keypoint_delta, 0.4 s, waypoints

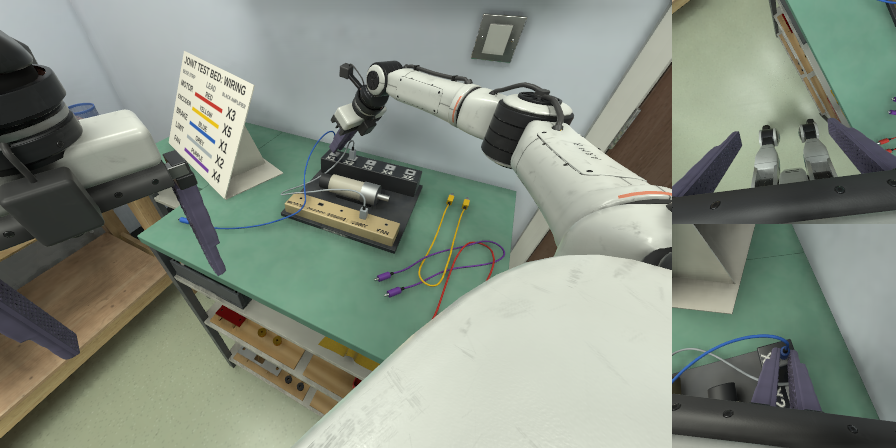R 3 401 735, -37 82 44, 76 0 65, 13. L -188 250 156, 0 100 0, 76 0 65, 128. Base. Head -40 44. Camera 495, 0 69 72, 100 0 0

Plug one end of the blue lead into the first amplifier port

R500511500510499509490499492 L500500500 B500500500
